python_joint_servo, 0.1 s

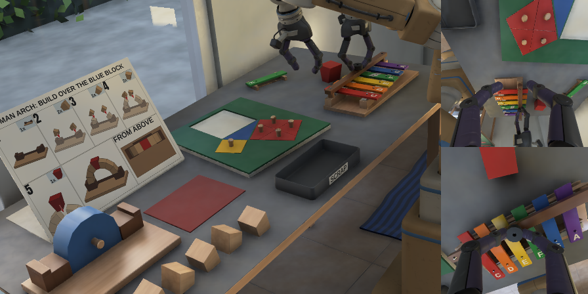R joints 124 -3 -129 93 -48 28 -50, 399 -83 79, -1 0 -100, -56 -83 1, 21, tips 0 -19 144, 0 18 145. L joints 124 39 -107 104 -71 31 -25, 400 210 183, -2 -29 -96, 100 -8 0, 41, tips 0 29 146, 0 -29 146. Torso joints 380. Base. Camera -377 1477 749, 58 -67 -46, -79 -60 -13
right.servo_j([2.162, -0.055, -2.253, 1.628, -0.834, 0.492, -0.869])
right.gripper.move(0.021)
right.move_thumb(0.000, -0.019, 0.144)
right.move_index(0.000, 0.018, 0.145)
left.servo_j([2.171, 0.678, -1.874, 1.809, -1.231, 0.548, -0.436])
left.gripper.move(0.041)
left.move_thumb(0.000, 0.029, 0.146)
left.move_index(0.000, -0.029, 0.146)
torso.move(0.380)
base.move(0.000, 0.000, 0.000)

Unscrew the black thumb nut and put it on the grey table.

right.servo_j([2.182, -0.059, -2.274, 1.641, -0.798, 0.497, -1.314])
right.gripper.move(0.007)
right.move_thumb(0.000, 0.003, 0.134)
right.move_index(0.000, -0.015, 0.127)
left.servo_j([2.174, 0.678, -1.873, 1.809, -1.232, 0.551, -0.436])
left.gripper.move(0.042)
left.move_thumb(0.000, 0.029, 0.145)
torso.move(0.379)
